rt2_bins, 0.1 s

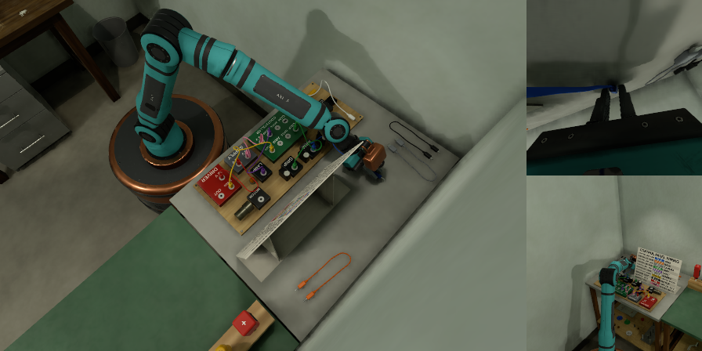R 826 540 7, 71 32 -63, -27 95 18, 17. Camera 1059 23 1019, -39 18 -90, 55 84 -7

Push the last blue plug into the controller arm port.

0 128 128 128 128 128 128 255
